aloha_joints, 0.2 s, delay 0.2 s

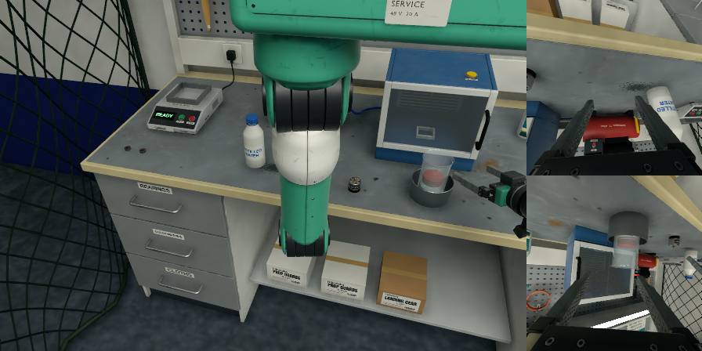R joints 9 -8 103 61 -46 -66, 420 -111 149, 81 51 -29, -53 85 0, 80. L joints 18 1 98 0 -53 -1, 432 335 73, 69 21 -69, -29 96 0, 73. Torso joints 364. Base. Camera -462 81 786, 73 29 -62, 33 -94 -6
[0.306, 0.022, 1.705, 0.006, -0.924, -0.010, 0.91, 0.154, -0.147, 1.791, 1.070, -0.795, -1.152, 1.00, 0.364, 0.000, 0.000, 0.000]

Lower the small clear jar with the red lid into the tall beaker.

done
